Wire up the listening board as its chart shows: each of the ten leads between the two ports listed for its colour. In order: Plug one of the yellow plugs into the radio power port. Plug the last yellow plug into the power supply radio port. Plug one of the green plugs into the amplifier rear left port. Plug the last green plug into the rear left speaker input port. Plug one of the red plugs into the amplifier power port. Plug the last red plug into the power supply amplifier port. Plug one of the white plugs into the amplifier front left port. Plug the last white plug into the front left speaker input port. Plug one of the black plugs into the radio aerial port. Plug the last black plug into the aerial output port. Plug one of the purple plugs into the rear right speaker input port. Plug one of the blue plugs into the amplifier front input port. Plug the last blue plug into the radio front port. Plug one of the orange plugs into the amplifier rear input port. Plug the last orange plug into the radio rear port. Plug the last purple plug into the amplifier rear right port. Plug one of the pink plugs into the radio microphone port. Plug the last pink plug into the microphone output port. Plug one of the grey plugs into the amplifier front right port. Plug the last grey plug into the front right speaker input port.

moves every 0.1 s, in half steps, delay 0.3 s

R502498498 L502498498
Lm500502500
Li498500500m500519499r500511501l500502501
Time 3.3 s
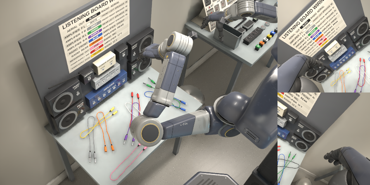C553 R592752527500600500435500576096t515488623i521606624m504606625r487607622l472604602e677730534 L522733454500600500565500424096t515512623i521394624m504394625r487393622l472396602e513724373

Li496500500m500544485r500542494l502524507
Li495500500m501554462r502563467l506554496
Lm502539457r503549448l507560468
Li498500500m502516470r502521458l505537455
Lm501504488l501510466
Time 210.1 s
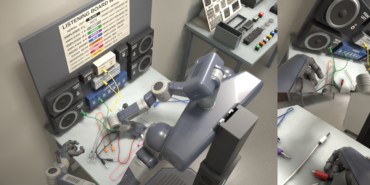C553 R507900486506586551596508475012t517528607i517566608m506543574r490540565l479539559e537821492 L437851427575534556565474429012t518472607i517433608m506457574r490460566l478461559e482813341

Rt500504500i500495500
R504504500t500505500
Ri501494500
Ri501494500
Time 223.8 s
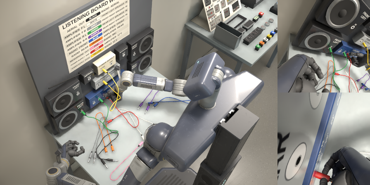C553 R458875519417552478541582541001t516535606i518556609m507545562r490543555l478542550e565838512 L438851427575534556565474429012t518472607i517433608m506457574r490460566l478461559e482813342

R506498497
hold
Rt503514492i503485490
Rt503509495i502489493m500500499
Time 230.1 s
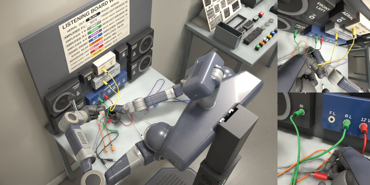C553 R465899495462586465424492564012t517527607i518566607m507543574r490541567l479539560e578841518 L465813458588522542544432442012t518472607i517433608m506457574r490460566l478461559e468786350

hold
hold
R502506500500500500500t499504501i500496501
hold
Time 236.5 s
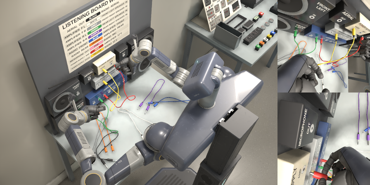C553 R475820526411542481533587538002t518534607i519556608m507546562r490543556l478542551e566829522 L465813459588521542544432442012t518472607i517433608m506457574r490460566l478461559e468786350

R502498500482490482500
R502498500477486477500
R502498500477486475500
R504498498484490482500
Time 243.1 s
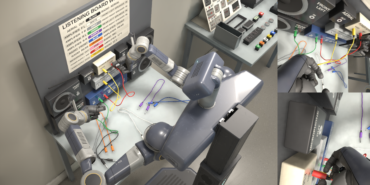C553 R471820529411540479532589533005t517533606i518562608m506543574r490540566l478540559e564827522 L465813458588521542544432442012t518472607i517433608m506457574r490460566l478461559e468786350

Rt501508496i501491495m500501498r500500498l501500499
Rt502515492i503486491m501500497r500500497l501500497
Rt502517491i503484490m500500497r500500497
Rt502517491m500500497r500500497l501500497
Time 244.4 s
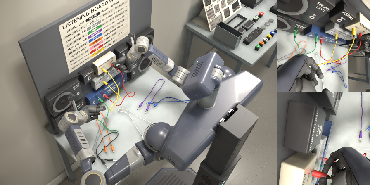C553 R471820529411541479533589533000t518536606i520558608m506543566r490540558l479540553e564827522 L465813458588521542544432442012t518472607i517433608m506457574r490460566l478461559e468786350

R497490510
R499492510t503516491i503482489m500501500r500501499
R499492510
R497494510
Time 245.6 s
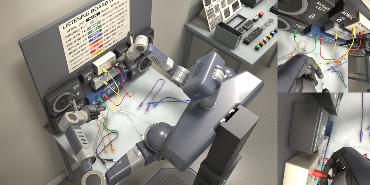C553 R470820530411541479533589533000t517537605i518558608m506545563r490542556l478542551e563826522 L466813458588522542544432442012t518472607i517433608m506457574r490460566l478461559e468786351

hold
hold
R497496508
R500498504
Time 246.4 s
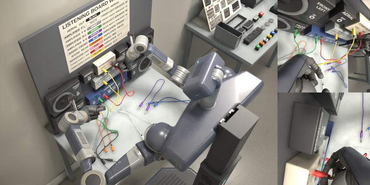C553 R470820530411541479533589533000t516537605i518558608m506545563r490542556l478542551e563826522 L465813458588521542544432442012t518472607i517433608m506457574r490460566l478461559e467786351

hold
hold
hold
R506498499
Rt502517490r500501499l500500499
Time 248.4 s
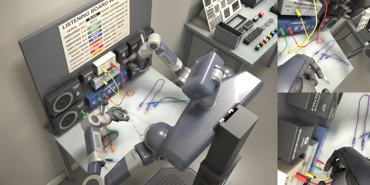C553 R487818530414538467524589539012t517528607i517567608m506543571r490540563l479539555e572831524 L496831459590543506524462410012t518472607i517433608m506457574r490460566l478461559e468802353

R577516501503462508500l501500501e582506510 L548550547516526518500
R577520501503462508500r500500501e581504506 L548550547516528518500
R575522501503462508500e579500505 L550548544516528518500
R573522501503464508500e577496501 L550548544514526518500
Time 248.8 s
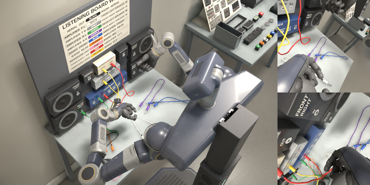C553 R504821530424534445506589546012t517528607i517566608m506543574r490540565l478540559e588836526 L506843469584554493507475403012t518472607i517433608m506457574r490460566l478461559e462809367

R569520502503466508500e568492500 L548550545514526518500
R542512501502478504500e545490503 L546552545516526516500
R514502500e521488508 L545552543516526516500
Re511488509 L543554541516528518500
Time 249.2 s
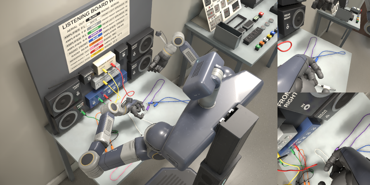C553 R521825530439531427488588547012t517527607i517566608m506543574r490540566l479539560e606837526 L516854479573566482489486402012t518472607i517433608m506457574r490460566l478461559e459814384

L541556537516528518500
Re511490507 L536562532516526516500
L527568525516526516500
L516574512514522514500
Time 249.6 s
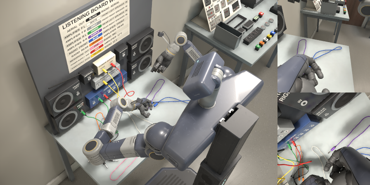C553 R524826530444531423484587546012t517527607i517566608m506543574r490540566l479539560e613834527 L526869490558578475466495406012t518472607i517433608m506457574r490460566l478461559e462820405

Re504496502 L506572501509514511500e520526518
L500544496505508505500
L500514496502502502500
hold
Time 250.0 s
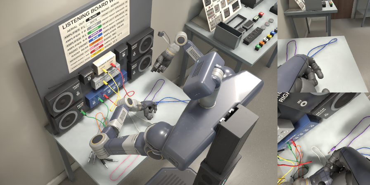C553 R525826530444531423484587546012t517527607i517566608m506543574r490540566l479539560e615833528 L530883493546585474452499412012t518472607i517433608m506457574r490460566l478461559e466825412

hold
hold
hold
R500500496 L498498498
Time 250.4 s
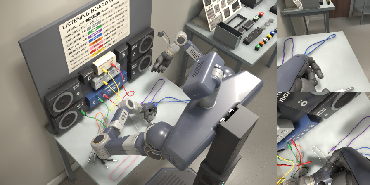C553 R524826530444531423484587546012t517527607i517566608m506543574r490540566l479539560e615833528 L530887493544586475451500413012t518472607i517433608m506457574r490460566l478461559e468827413

R498500496
R498498496 L498498498
hold
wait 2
L512518482496502502500
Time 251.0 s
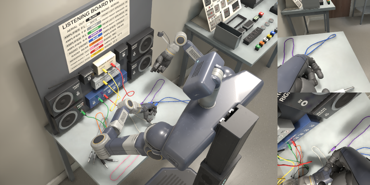C553 R524826530444531423484587546012t517527607i517566608m506543574r490540566l479539560e615833528 L529887493544586475451500413012t518472607i517433608m506457574r490460566l478461559e468827413

L522538469493502505500
L521542471491502507500
L514538480493502505500
L509532489496502502500e507506509
L505526493498500502500
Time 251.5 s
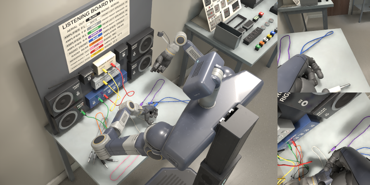C553 R524826530444531423484587546012t517527607i517566608m506543574r490540566l479539560e615833529 L532892489542586471450495413012t518472607i517433608m506457574r490460566l478461559e469828413

L500518496
L500514496
hold
L502502498
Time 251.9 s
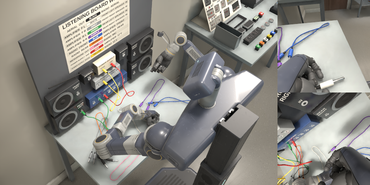C553 R524826530444531423484587546012t517527607i517566608m506543574r490540566l479539560e615833529 L533898487540586468450492414012t518472607i517433608m506457574r490460566l478461559e470829414

hold
hold
Lt500496500i500503501
Lt500495500i500504501
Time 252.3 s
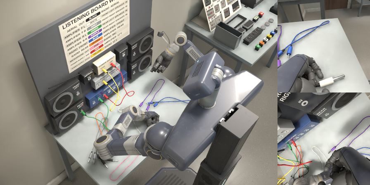C553 R524826530444531423484587547012t517527607i517566608m506543574r490540566l479539560e615833529 L533900487540586468450492414012t518472607i517434607m506457574r490460566l478461559e470830414

Li501504501
L500502498i501505500
Lt500499500i501505500
Lt500498500i500505500
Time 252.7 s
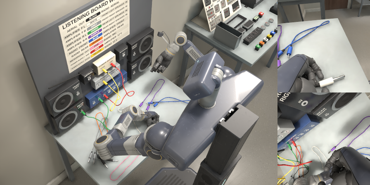C553 R524826530444531423484587546012t517527607i517566608m506543574r490540566l479539560e615833529 L533900487540586468450492414008t518469607i518436608m506457574r490460566l478461559e470830414

Lt500497500i500505501
Lt500499499i500502499
Lt501491495i502509495m500500498r500500498l501499499
Lt502484491i503515491m500500497r500500497l501499497
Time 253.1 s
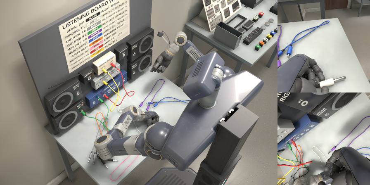C553 R524826530444531423484587546012t517527607i517566608m506543574r490540566l479539560e615833529 L533900487540586468450492414003t518467607i519442608m506457574r490460566l478461559e470831414

Lt501487493i502512493m500500497r500500497
Lm500500497r500500497l501500498
Lt501489494i501511494m500500497r500500497l500500498
Lt501492496i500508496m500500497r500500497l500500498
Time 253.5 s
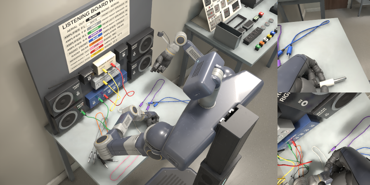C553 R524826530444531423484587546012t517527607i517566608m506543574r490540566l479539560e615833529 L533900487540586468450491414001t518465606i519443607m506457572r490460564l479460558e470831414

Lm500500497r500500497l500500498
Lm500500497r500499497l500499498
Lt501491496i501509496m500500497l500499498
Lt501492496i501508496m500500497r500499498l500499498
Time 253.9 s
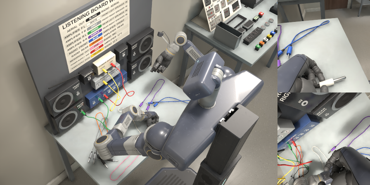C553 R524826530444531423484587546012t517527607i517566608m506543574r490540566l479539560e615833529 L533900487540586468450491414000t517465606i519443608m506456568r490460560l479460554e470830414

Lm500499498r500499498
L502498496t501489494i502511494m500499498l500499499
L505486491t502487493i503512493m500499499r499499499
L509472487500498500500t501488493r499499499
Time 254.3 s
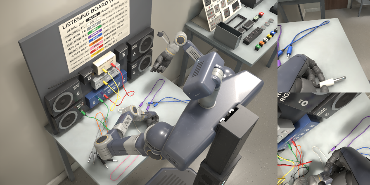C553 R524826530444531423484587546012t517527607i517566608m506543574r490540566l479539560e615833529 L533900487540586468450491414001t518465606i519444608m506456565r490459558l478459552e470830414

L502464486496488498500t501492496i502508496m500499499l500500499
L494462485492478497500r500499499
L482468486490470497500e477474473
L475474489487466495500e478474470
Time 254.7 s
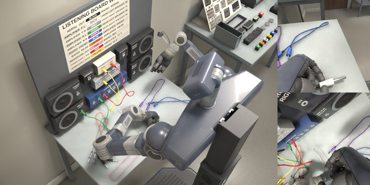C553 R524826530444531423484587546012t517527607i517566608m506543574r490540566l479539560e615833529 L534896485540586468451491413001t518465606i518444608m506455563r490458556l478458551e468828411

L469480492487466495500e482478468
L469482492487466495500e484482470
L469486492488466497500e484482470
L467486494488466497500e486480471
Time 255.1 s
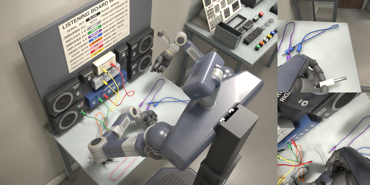C553 R524826530444531423484587546012t517527607i517566608m506543574r490540566l479539560e615833528 L531890483548583471469485406002t518465606i520443608m506454562r490457555l478458550e464824406

L467488494487464495500e489480473
L467488494487464495500e489480475
L467488494488466497500e489480477
L465490494488466497500e491480479
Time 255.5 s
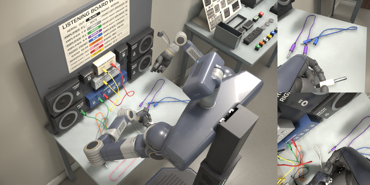C553 R524826530444531423484587546012t517527607i517566608m506543574r490540566l479539560e615833528 L523887482559578479497476403002t518465606i520443608m506454562r490457555l478458550e461819398

L467492494488466497500
L467492494488464497500
L467490494489464495500
L465492496489466495500
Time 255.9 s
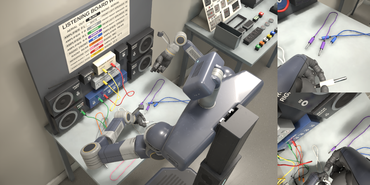C553 R524826530444531423484587546012t517527607i517566608m506543574r490540566l479539560e615833528 L516884482565575488522466408002t518465606i520443608m506454562r490457555l478458550e459814393

L465492496488466497500
L467492496488464497500e495486491
L467492496488464497500
L467492496487466495500
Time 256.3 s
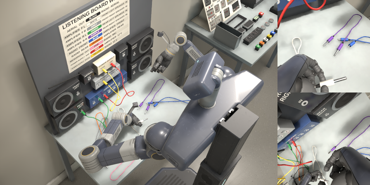C553 R524826530444531423484587546012t517527607i517566608m506543574r490540566l479539560e615833528 L509883481569572498541459419002t518465606i520443608m506454562r490457555l478458550e458813389

L467490496487466495500
L467492496487464495500
L467492496493464493500
L467492496497466490500
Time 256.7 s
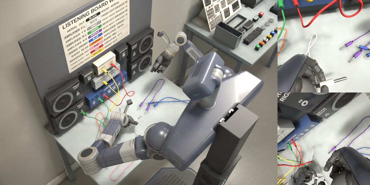C553 R524826530444531423484587546012t517527607i517566608m506543574r490540566l479539560e615833529 L502881481570571510560451437002t518465606i520443608m506454562r490457555l478458550e458811387

L467494496499466488500e507506473
L467494496501466488500e509508473
L467492496503464488500e511512473
L467492496501464488500e511514473
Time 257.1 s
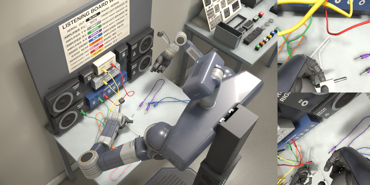C553 R524826530444531423484587547012t517527607i517566608m506543574r490540566l479539560e615833529 L494879481569568525571443458002t518465606i520443608m506454562r490457555l478458550e459812382

L467492496501466488500e510510479
L468492498500466486500
L468492498500464486500
L467492496501464488500
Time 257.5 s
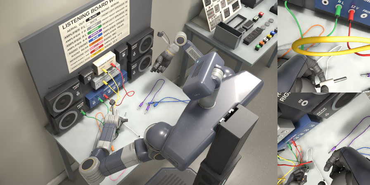C553 R524826530444531423484587546012t517527607i517566608m506543574r490540566l479539560e615833528 L486878481565561545574436480002t518465606i520443608m506454562r490457555l478458550e462815375

L467494496501466488500
L468494498501466488500e509512491
L468492500501464488500e507510493
L468492500501464488500e508512497
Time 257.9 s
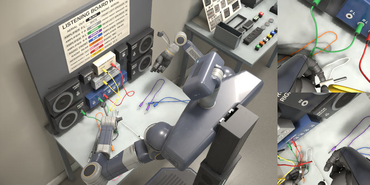C553 R524826530444531423484587547012t517527607i517566608m506543574r490540566l479539560e615833529 L478876481557554562570428499002t518465606i520443608m506454562r490457555l478458550e464818371

L468494502501466488500e508514499
L468494502501466488500e506514503
L468494504500464486500e505514505
L469494508500464486500e505516507
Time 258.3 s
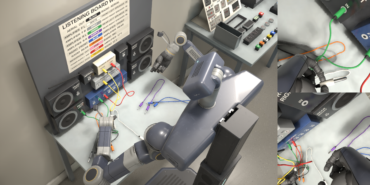C553 R524826530444531423484587547012t517527607i517566608m506543574r490540566l479539560e615833529 L470874482543549576561422516002t518465606i520443608m506454562r490457555l478458550e466821370

L469494510501466488500e504514516
L469496514501466490500e500512520
L469500530501472490500e492510537
L469504548501480492500e488506554
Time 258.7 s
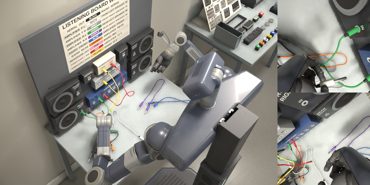C553 R524826530444531423484587547012t517527607i517566608m506543574r490540566l479539560e615833529 L462873484526545585546416530002t518465606i520443608m506454562r490457555l478458550e467824371

L487510556502488496500e489504562
L504514554t501491495i501510494
L508508533t501489494i501511493m500501501
Lt501491496i501509496
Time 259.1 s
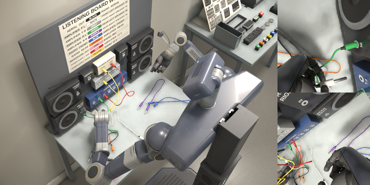C553 R524826530444531423484587547012t517527607i517566608m506543574r490540566l479539560e615833529 L455873490513543589534414537002t518465606i520443608m506454562r490457555l478458550e466825378

hold
hold
hold
hold
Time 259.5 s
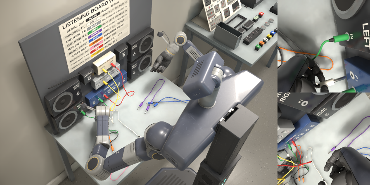C553 R524826530444531423484587546012t517527607i517566608m506543574r490540566l479539560e615833528 L455875498512543590533413537001t517465606i518444608m506455563r490457555l478458550e465826386

L502500500
hold
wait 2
L496498502486504502500
L491496507476508501500
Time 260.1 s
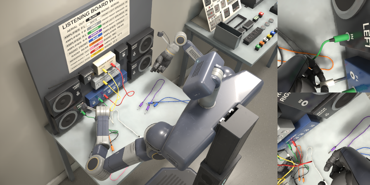C553 R524826530444531423484587546012t517527607i517566608m506543574r490540566l479539560e615833528 L455875498512543590533413537001t517466606i519444608m506455563r490457555l478458550e465826386

L489496509482506500500t501490495i501509494
L491498507t501491496i501508495
L491498507
R502498496 L489498509
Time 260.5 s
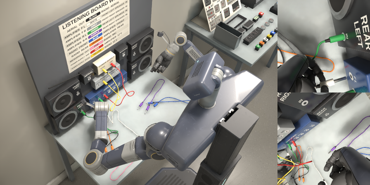C553 R524826530444531423484587547012t517527607i517566608m506543574r490540566l479539560e615833528 L454875499515552584535418545001t517466606i519444608m506455563r490457555l478458550e463823391

L486498514
L484498516e494490521
L484498516
L484496514t502490495i502509495
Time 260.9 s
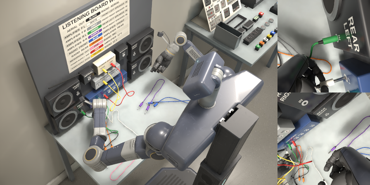C553 R524826530444531423484587547012t517527607i517566608m506543574r490540566l479539560e615833528 L452875501515553583535418546001t517466607i518444608m506455563r490457555l478458550e462821394

L484494514t502489494i502511494
L485494512t503487493i503513492
L484494514t503486492i503514491
L484494514t504484492i503516490
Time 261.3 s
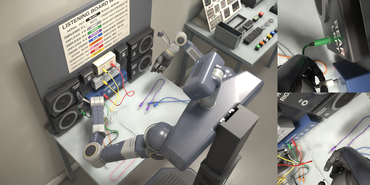C553 R524826529444531423484587547012t517527607i517566608m506543574r490540566l479539560e615833528 L449875504515553583535418546001t516465606i518443608m506455563r490457555l478458550e461820398

L482494514t505483491i504517489
L484494514
hold
hold
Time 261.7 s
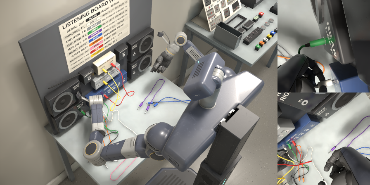C553 R524826529444531423484587547012t517527607i517566608m506543574r490540566l479539560e615833529 L447875506515554583535418546000t515465606i519443608m506455563r490457555l478458550e461819400

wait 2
L494494503
L498496498
L502498496
L505498493
